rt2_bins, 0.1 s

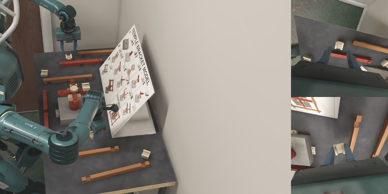R 407 -183 907, 0 0 -100, 35 -94 0, 30. L 371 341 907, 0 0 -100, 100 -1 0, 48. Base. Camera 233 -1152 2200, 24 64 -73, 96 -24 11

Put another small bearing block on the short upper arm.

0 128 128 128 128 128 128 200 128 128 127 128 128 128 145 128 128 128
